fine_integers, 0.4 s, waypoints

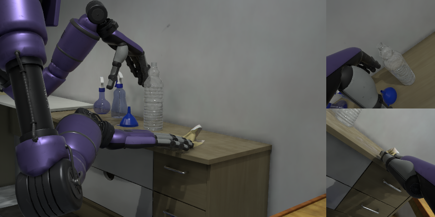R 577 -273 657, 41 -8 -91, 89 -17 42, 52, tips 97 182 130, 47 251 169, 8 269 178, -31 254 170, -70 215 149. L 759 84 952, 0 0 -100, -100 0 0, 168, tips 26 18 216, 37 -182 218, 7 -183 219, -22 -184 213, -49 -181 180. Camera -409 -1448 1123, 66 74 -14, 75 -66 2
57670,-27340,65712,21454,17742,3846,5236,9702,18157,12965,4723,25133,16916,811,26894,17780,-3059,25368,17013,-6962,21477,14861,75863,8383,95160,22199,-22195,0,16800,2626,1845,21621,3687,-18235,21831,698,-18293,21925,-2194,-18392,21277,-4912,-18074,18003

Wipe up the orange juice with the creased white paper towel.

57761,-28760,70712,21743,17607,3709,4957,9699,18160,12959,4706,25097,16959,560,26523,18141,-3051,25352,17032,-6936,21537,14917,75913,8316,95212,22207,-22203,-9,16800,2626,1846,21621,3687,-18235,21831,698,-18293,21925,-2194,-18392,21277,-4912,-18074,18003
